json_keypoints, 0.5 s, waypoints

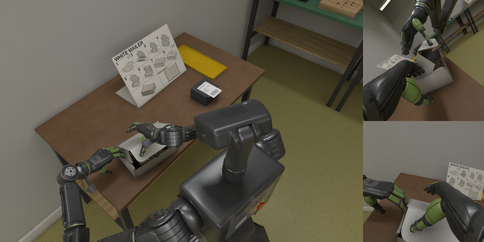R 461 73 1042, 34 40 -85, 94 -14 30, 96, tips 16 -13 123, 21 106 124, 4 106 126, -12 107 121, -28 104 102. L 478 174 954, 5 -46 -88, -11 88 -47, 71, tips 15 -4 124, 21 -90 126, 4 -90 125, -12 -91 122, -28 -92 108. Base. Camera -193 379 1984, 49 -42 -76, -65 -76 0
{"right": {"points": [420.5, 25.0, 1144.0, 406.2, 81.1, 1024.0, 515.4, 64.4, 1059.2], "thumb": [16.1, -13.1, 122.6], "index": [21.0, 105.6, 124.2], "middle": [4.0, 105.9, 125.6], "ring": [-12.4, 106.7, 121.3], "little": [-27.9, 104.5, 102.1]}, "left": {"points": [471.7, 229.7, 1060.4, 473.3, 213.8, 933.1, 483.0, 134.1, 975.6], "thumb": [14.9, -4.0, 124.4], "index": [21.0, -89.7, 125.9], "middle": [4.0, -89.9, 125.3], "ring": [-12.4, -90.6, 121.9], "little": [-27.6, -91.8, 108.3]}, "base": [0.0, 0.0, 0.000]}

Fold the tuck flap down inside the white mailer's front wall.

{"right": {"points": [420.1, 25.7, 1143.8, 406.3, 81.6, 1023.7, 515.2, 65.0, 1059.1], "thumb": [14.0, -11.0, 123.7], "index": [20.9, 105.7, 124.5], "middle": [4.1, 105.9, 125.6], "ring": [-12.4, 106.4, 121.3], "little": [-27.8, 104.6, 102.3]}, "left": {"points": [474.6, 231.4, 1052.3, 475.2, 214.7, 925.0, 478.3, 134.3, 968.4], "thumb": [14.9, -3.4, 124.4], "index": [21.0, -90.2, 125.8], "middle": [4.1, -90.3, 125.3], "ring": [-12.4, -91.0, 121.9], "little": [-27.6, -92.4, 108.2]}, "base": [0.0, -0.2, 0.000]}
